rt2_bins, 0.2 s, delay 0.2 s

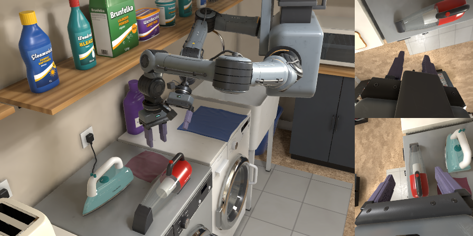R 440 214 312, 18 66 -73, 97 -26 0, 94. L 452 417 362, 0 0 -100, -68 -73 0, 44. Base. Camera 119 1432 1042, 21 -85 -49, -98 -21 -5

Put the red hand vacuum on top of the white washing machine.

0 128 128 114 128 128 128 0 128 128 114 128 128 128 135 128 128 128
